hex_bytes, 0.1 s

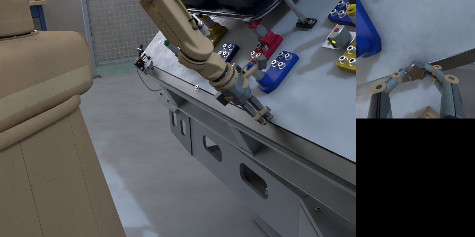R 166 307 825, 63 72 30, 20 22 -95, 34, tips 0 -25 123, 10 22 123, -10 24 123. Camera 1061, -3 35 94, 100 8 0

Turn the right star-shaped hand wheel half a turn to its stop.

802807804800800800D7D8008617DA8007B07D88007AA7D9
